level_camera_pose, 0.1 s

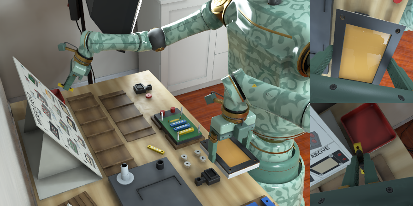R -344 734 1184, -54 84 -9, -15 0 99, 11. L 201 676 743, 0 100 -1, 90 0 44, 99. Base. Camera 825, 0 57 82, 100 1 0
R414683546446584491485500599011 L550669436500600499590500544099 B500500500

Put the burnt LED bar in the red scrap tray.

R405685549440580492487500599008 L550669436500600499590500544087
